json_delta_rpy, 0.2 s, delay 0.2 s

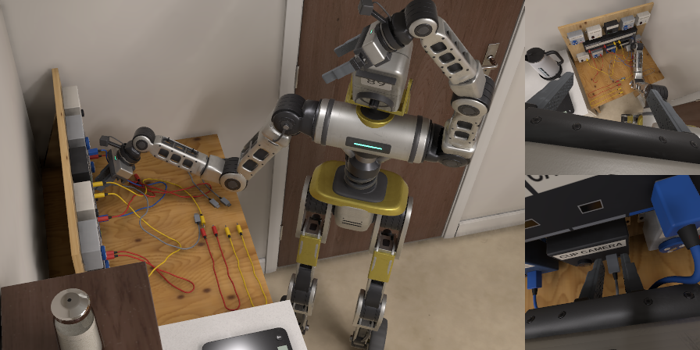R 163 -766 60, 33 -60 -73, -88 -48 0, 26. L 273 -103 735, 4 -75 -67, -99 6 -12, 110. Base. Camera 1516 1 1646, -69 -14 -71, -24 97 5

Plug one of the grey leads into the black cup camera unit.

{"right": {"position": {"x": -8.8, "y": 18.0, "z": 10.9}, "rotation": {"roll": 0.2, "pitch": 0.1, "yaw": -0.1}}}
